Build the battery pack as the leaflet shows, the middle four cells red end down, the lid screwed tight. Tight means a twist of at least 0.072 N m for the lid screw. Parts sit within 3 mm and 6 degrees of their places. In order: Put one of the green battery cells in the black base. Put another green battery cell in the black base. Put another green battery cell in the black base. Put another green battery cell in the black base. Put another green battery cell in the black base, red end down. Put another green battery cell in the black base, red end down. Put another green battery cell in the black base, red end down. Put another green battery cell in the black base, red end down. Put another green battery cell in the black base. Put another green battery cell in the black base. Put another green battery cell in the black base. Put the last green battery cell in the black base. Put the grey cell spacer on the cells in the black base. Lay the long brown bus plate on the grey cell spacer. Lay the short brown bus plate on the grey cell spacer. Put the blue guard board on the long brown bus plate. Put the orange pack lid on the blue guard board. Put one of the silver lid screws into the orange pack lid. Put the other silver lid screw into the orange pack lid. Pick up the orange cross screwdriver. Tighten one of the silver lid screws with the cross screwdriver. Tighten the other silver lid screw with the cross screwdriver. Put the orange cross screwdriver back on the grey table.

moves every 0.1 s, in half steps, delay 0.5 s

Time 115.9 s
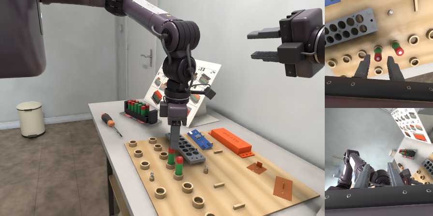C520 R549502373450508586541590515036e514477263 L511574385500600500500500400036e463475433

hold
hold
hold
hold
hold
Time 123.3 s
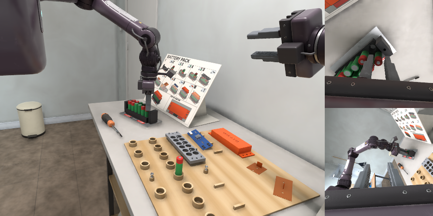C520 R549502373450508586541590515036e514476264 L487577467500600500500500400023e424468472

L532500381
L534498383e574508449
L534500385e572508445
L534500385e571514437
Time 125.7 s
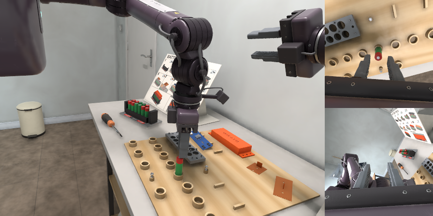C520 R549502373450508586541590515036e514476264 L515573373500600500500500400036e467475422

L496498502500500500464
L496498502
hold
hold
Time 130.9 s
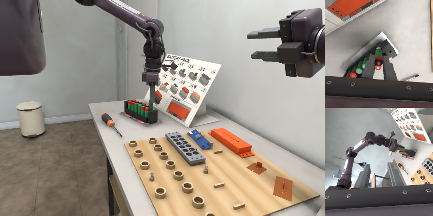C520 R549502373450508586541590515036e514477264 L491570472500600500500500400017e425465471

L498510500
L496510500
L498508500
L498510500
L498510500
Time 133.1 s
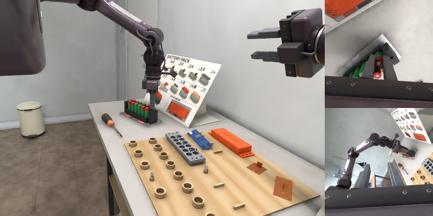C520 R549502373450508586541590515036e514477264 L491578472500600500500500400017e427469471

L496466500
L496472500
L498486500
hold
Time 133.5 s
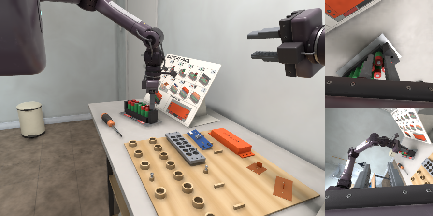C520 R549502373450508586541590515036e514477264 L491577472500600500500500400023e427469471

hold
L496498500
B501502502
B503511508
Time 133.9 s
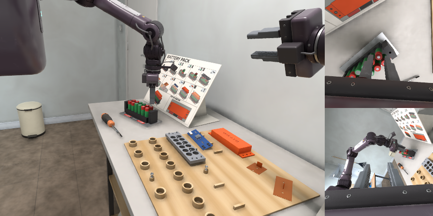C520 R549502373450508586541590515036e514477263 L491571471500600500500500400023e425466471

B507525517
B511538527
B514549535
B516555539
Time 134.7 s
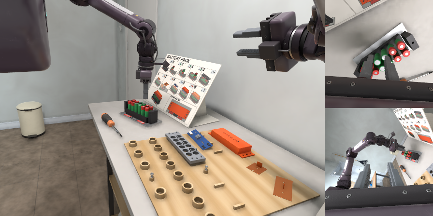C520 R544502393445508583540590518036e515477279 L480570488500600501507501400023e416465482

B505517513
hold
hold
hold
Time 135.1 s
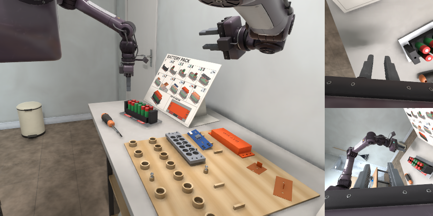C520 R530502435435509576538590522036e515476315 L456572521500600500518500402023e393465506

hold
hold
hold
hold
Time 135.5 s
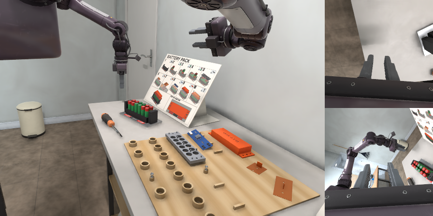C520 R525502445433509574537590523036e514477329 L448571528500600500521500402023e384465514

hold
hold
hold
R493518491495496489534
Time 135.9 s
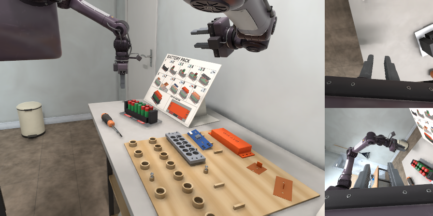C520 R526502444433508574537590523036e514477329 L449571528500600500521500402023e384465514

R490540485490490477500
R487562474484484464500
R484584462477478451500
R485594454476474445500
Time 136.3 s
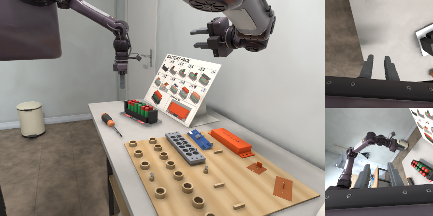C520 R526502444433508574537590523036e514477329 L449571528500600500521500402023e384465514

R489598451474474443500e505448547
R489598449472474441500e504468541
R489598449472474441500e505488529
R491598449472474443500e505502525
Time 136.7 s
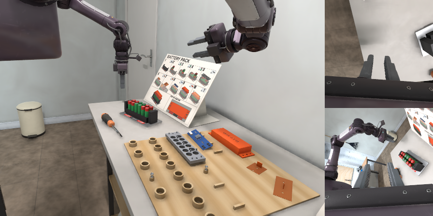C520 R524514440430529566553583519036e515470331 L449571528500600500521500402023e384465514

R493598449472474443500e508514521
R495594451474472443500e508522519
R497590451474474443500e508520523
R498580458474476445500e509520531
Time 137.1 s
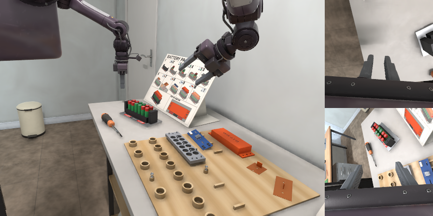C520 R522535429441569543580557518070e516458338 L449571528500600500521500402023e384465514

R500568466477478451500
R498562476487486469500
R498556484494494483500e505536515
R499550490
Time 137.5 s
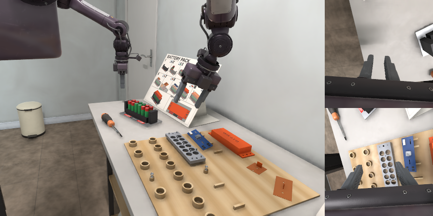C520 R521557418471594517593524527070e517461341 L449571528500600500521500402023e384465514

R498542496
R498522500
hold
hold
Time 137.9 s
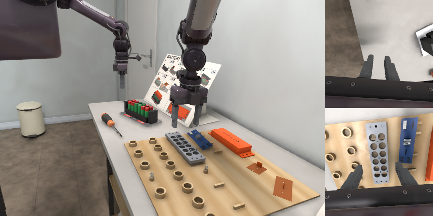C520 R521572412498600500593501538070e519465346 L449571528500600500521500402023e384465514

R498498500
hold
R500498500
hold
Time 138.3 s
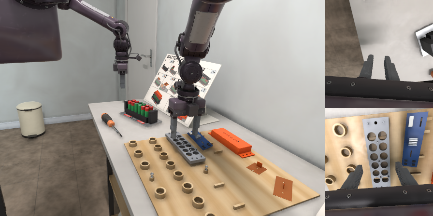C520 R521580411500600500592500538070e519471348 L449571528500600500521500402023e384466514

hold
R498498500
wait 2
R498514498e503498514 Le510496499
R498528498e504506521
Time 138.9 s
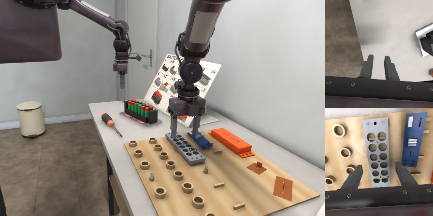C520 R521580411500600500593500538070e519471348 L449571528500600500521500402023e384466514

R498536498e501522514 Le508500499
R498536498e500532504
R498530498e499528506
R498526498
R498514500
hold
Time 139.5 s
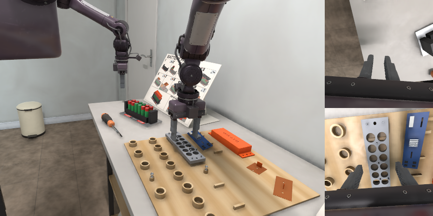C520 R521583411500600500593500538070e520471350 L449571528500600500521500402023e384465514

hold
R498498498500500500460
R498498498500500500460
R498500498500500500460
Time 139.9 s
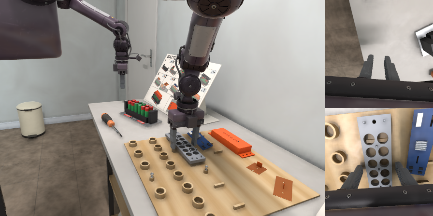C520 R521590411500600500593500538070e520477351 L449571528500600500521500402023e384465514

R498500498502500500460
R498498500500500500460
R498500500500500500490
R498500500500500500490
R498498498500500500490
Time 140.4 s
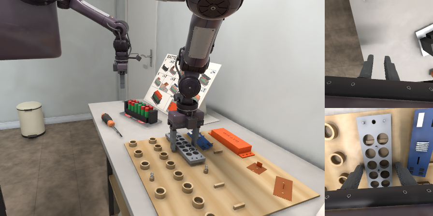C520 R521591411500600500593500538065e520477351 L449571528500600500521500402023e384465514

hold
hold
hold
hold
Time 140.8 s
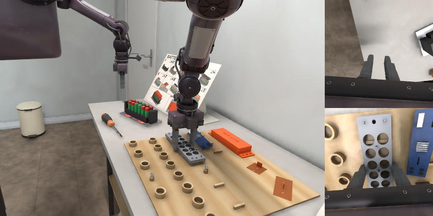C520 R521591411500600500593500538054e520477351 L449571528500600500521500402023e384465514

hold
R498478498
R498452500
R496422504
R485406510500498500500
R460426538500492500500e503468528 Le506502499
R435458568500486500500e505478571
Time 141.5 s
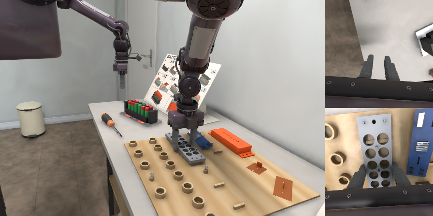C520 R521590411500600500593500538054e519477351 L449571528500600500521500402023e384465514

R421482584498482500500
R417494588500482500500
R417498586500484500500
R417498586502484500500e477508606
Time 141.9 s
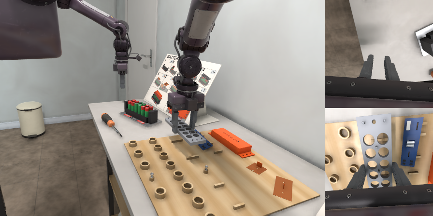C520 R519574413500600501592500539054e519471347 L449571528500600500521500402023e384465514

R417498584502482500500e471504604
R419496584502482500500e463506601
R417496586500484500500e453508604
R419498584500484500500e444508599
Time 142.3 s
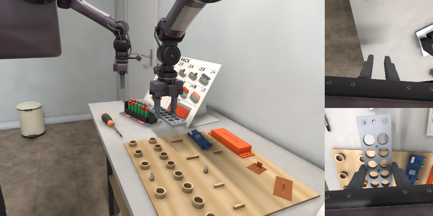C520 R502570432500600500586500551054e520469365 L449571528500600500521500402023e385465514

R426500577502482500500
R435502566502484500500
R455510544502490500500
R475516524
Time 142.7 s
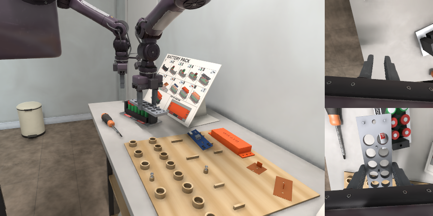C520 R485570452500600500579500561054e514470387 L449571528500600500521500402023e384465514

R491512507
hold
hold
hold
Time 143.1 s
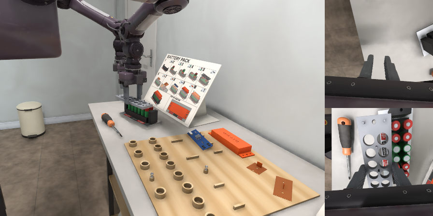C520 R469571468500600500571500571054e502472406 L448571528500600500521500402023e384465514

hold
hold
hold
R501496494
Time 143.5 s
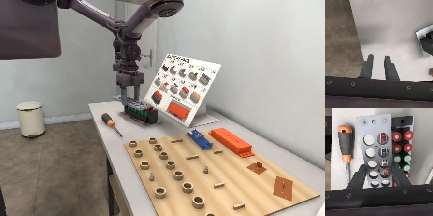C520 R468573471500600501570500571054e498474410 L449571528500600500521500402023e384465514

hold
hold
hold
R513500511
R529500527498500500500
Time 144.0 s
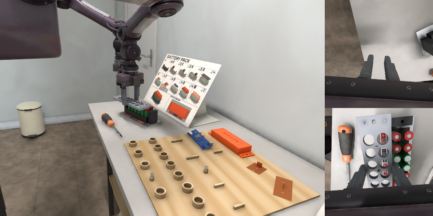C520 R467573471500600501570500571054e498474410 L449571528500600500521500402023e384465514

R538498536
R538500538
R528506525
R513512509
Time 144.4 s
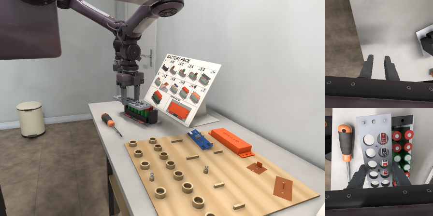C520 R468573470500600501570500571054e499474410 L449571528500600500521500402023e384465514

R504508500
hold
hold
hold
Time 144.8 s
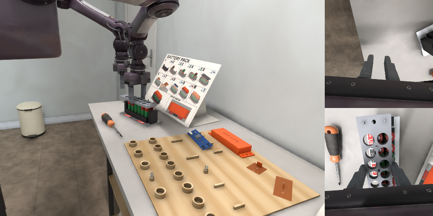C520 R475573478500600499570501571054e495475413 L449571528500600500521500402023e384465514

R500500496
R500506496
R500510496
R498508498
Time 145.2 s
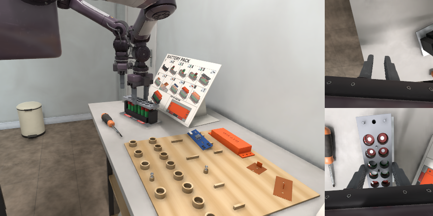C520 R477575480500600500570500571054e494476414 L449571528500600500521500402023e384465514

R500508498
R500510496
R498508496
hold
hold
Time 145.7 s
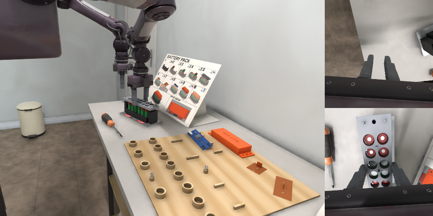C520 R477577480500600499570501571054e494477414 L449571528500600500521500402023e384465514

R500502496500498500510
hold
hold
hold
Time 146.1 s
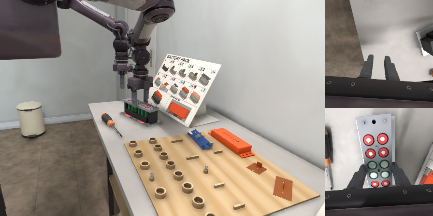C520 R477579480500600500570500571054e493478415 L449571528500600500521500402023e384465514

hold
hold
R500496496
R500478496
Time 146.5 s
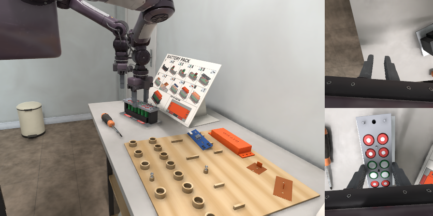C520 R477579480500600499570501572055e493478415 L449571528500600500521500402023e384465514

R501456494500502500460e504472500
R523450472500510500460
R552456443502518500460
R575474419502526500460
R586490408500530500471
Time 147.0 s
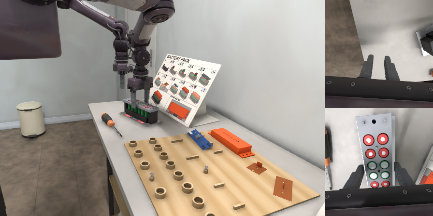C520 R477579480500600499570501572064e493478415 L449571528500600500521500402023e384465514

R588498407500530500500e557494413
R588500407500530500500e549492411
R586500406498532500500e541496412
R588498405498532500500e534496409
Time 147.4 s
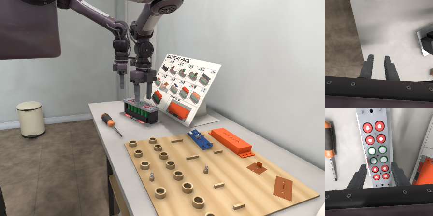C520 R482570474500600500575500566045e501472408 L448571529500600500521500402023e384465514

R588498405500532500500
R588498407500532500500
R588500407500530500500
R588500407500530500500
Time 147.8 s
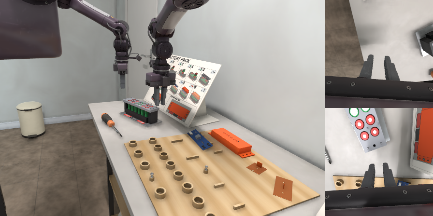C520 R502569454500600501588499547016e514470387 L449571528500600500521500402023e384465514

R588498407500532500500e499496432
R586498406498532500500e498494441
R586498408498532500500e495500453
R588498409500532500500e495502455
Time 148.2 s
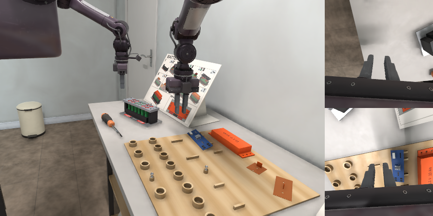C520 R521569433500600500597500524016e520470365 L449571528500600500521500402023e384465514

R588498409500530500500e496504463
R586498406500532500500e494504477
R586498406500532498500
R588498409498532498500
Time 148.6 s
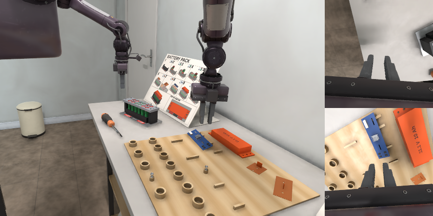C520 R541569412500600500600500500016e519469348 L449571528500600500521500402023e384465514

R583500414498530500500
R577504417500530500500
R559518438500522498500
R537534458498514498500
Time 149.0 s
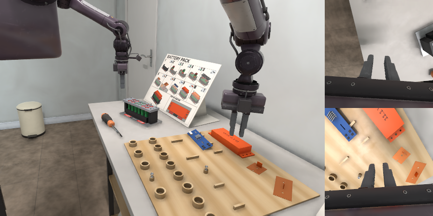C520 R560569392499600500597501476016e517470338 L449571528500600500521500402023e384465514

R516542480
R503542494
R496528502
hold
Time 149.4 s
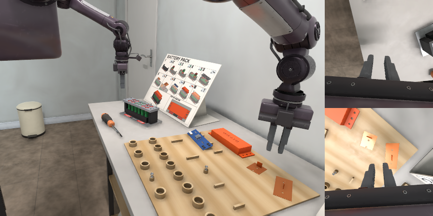C520 R579570372499600500589501454016e518472339 L449571528500600500521500402023e384465514

R496498500
hold
hold
R496508500
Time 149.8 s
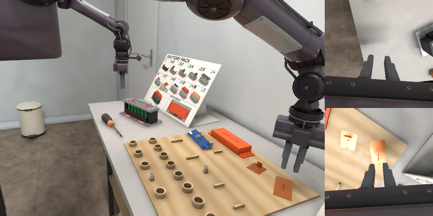C520 R584579366499600500586500448016e519478345 L449571528500600500521500402023e384465514

R496522500
R496530500
R496534500
R494532499
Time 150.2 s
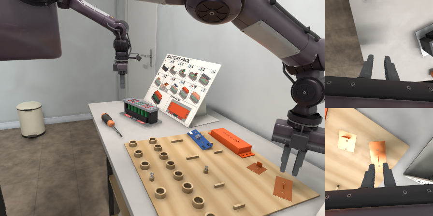C520 R584580366500600500586500448016e519479346 L449571528500600500521500402023e384465514

R494526499
R494514499
hold
hold
